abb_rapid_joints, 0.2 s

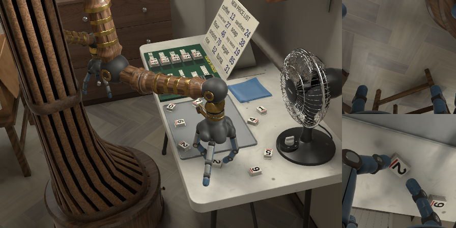R joints 89 -2 -30 101 -1 -99 -15, 314 -619 779, 0 0 -100, 72 -70 0, 44, tips 0 -32 179, 144 0 159, 0 32 179, -146 0 158. L joints -1 -30 23 89 13 -62 65, 198 419 567, 0 0 -100, 0 -100 0, 195, tips 0 110 179, 110 0 179, 0 -110 179, -110 0 179. Torso joints 508. Base. Camera -242 -1572 1774, 31 75 -58, 90 -44 -8
T_ROB_R: MoveAbsJ [89.2,-1.8,-29.9,100.7,-0.8,-99.0,-15.1], vmax, fine, tool0;
T_ROB_R: g_MoveTo 43.9;
T_ROB_R: Set_thumb [0.0,-32.0,178.8];
T_ROB_R: Set_index [144.2,0.0,159.2];
T_ROB_R: Set_middle [0.2,31.5,179.0];
T_ROB_R: Set_ring [-145.7,-0.1,157.6];
T_ROB_L: MoveAbsJ [-1.3,-30.0,23.4,89.3,12.9,-62.0,64.6], vmax, fine, tool0;
T_ROB_L: g_MoveTo 195.4;
T_ROB_L: Set_thumb [0.0,109.8,178.8];
T_ROB_L: Set_index [109.8,0.0,178.8];
T_ROB_L: Set_middle [0.0,-109.8,178.8];
T_ROB_L: Set_ring [-109.8,0.0,178.8];
Set_torso [508.0];
Set_base [0.0,0.0,0.0];

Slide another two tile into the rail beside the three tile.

T_ROB_R: MoveAbsJ [89.2,-1.8,-29.8,100.4,-0.8,-98.7,-15.1], vmax, fine, tool0;
T_ROB_R: Set_thumb [0.0,-32.1,178.8];
T_ROB_R: Set_index [146.4,0.0,157.4];
T_ROB_R: Set_middle [0.2,32.2,178.7];
T_ROB_R: Set_ring [-145.9,-0.1,157.4];
Set_base [0.0,0.1,0.0];
